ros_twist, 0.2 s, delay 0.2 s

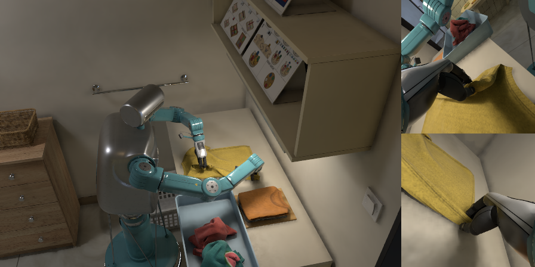R 657 -57 16, 0 0 -100, 42 91 0, 7, tips 16 35 125, 21 55 126, 4 58 125. L 395 47 59, 0 0 -100, -18 98 0, 0, tips 16 -42 122, 21 -57 125, 4 -57 124. Base. Camera 183 -1419 1378, 12 79 -60, 99 -17 -3

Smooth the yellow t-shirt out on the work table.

right_twist: {linear: {x: 0.000, y: 0.000, z: 0.000}, angular: {x: 0.00, y: 0.00, z: 0.00}}
right_gripper: {position: 0.000}
right_thumb: {thumb_x: 0.000, thumb_y: 0.025, thumb_z: -0.003}
right_index: {index_x: 0.001, index_y: -0.017, index_z: -0.005}
right_middle: {middle_x: 0.000, middle_y: -0.014, middle_z: 0.001}
left_twist: {linear: {x: 0.000, y: 0.000, z: 0.000}, angular: {x: 0.00, y: 0.00, z: 0.00}}
left_gripper: {position: 0.000}
left_thumb: {thumb_x: 0.000, thumb_y: 0.000, thumb_z: 0.000}
left_index: {index_x: 0.000, index_y: 0.000, index_z: 0.000}
left_middle: {middle_x: 0.000, middle_y: 0.000, middle_z: 0.000}
cmd_vel: {linear: {x: 0.000, y: 0.000}, angular: {z: 0.00}}
